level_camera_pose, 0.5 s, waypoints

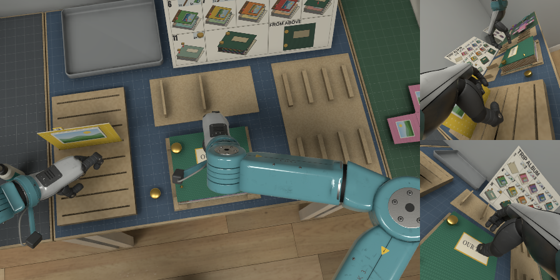R 6 878 268, -2 100 1, -4 -1 100, 43, tips 15 18 125, 24 76 125, 6 76 126. L -262 898 194, 29 94 16, -66 32 -68, 27, tips 16 -18 107, 16 -77 107, 6 -43 74. Base. Camera 979, 0 95 30, 100 0 0
R501719317498600501496499600043t500500500i500500500m500500500 L434724299529594516434532432027t500500500i500500500m500500500 B500500500

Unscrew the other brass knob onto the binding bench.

R485722317500600500554500584043 L434724299530594516433533433027t500501500
